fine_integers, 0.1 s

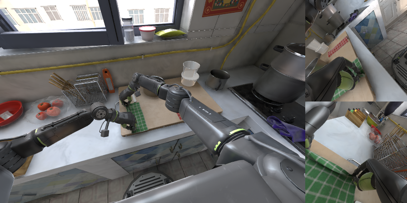R 599 30 48, 0 -2 -100, 7 100 -2, 0, tips 18 47 122, 21 60 126, 3 47 121, -10 43 56, -22 42 51. L 405 28 52, 0 -2 -100, -1 100 -2, 0, tips 18 -46 122, 25 -57 126, 3 -48 122, -10 -43 56, -22 -42 51. Base. Head -15 48. Camera 100 -20 605, 64 -17 -74, -26 -97 0
59925,3030,4756,-1115,-31352,281,0,1843,4704,12173,2108,6002,12647,289,4663,12077,-1003,4307,5586,-2184,4176,5098,40508,2837,5208,-82,31400,-377,0,1803,-4588,12163,2510,-5741,12555,250,-4787,12150,-1002,-4325,5598,-2179,-4154,5130,0,0,0,-2621,8373

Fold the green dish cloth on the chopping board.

59886,3242,4717,-1808,-31428,1620,0,1971,7198,10768,1987,3883,11804,495,4072,11751,-1019,4335,5571,-2148,4175,5094,40296,3111,5017,-84,31365,-2083,0,1974,-7051,10750,2033,-3935,11764,456,-4073,11693,-1040,-4283,5587,-2114,-4071,5198,0,-12,-1,-2642,8367
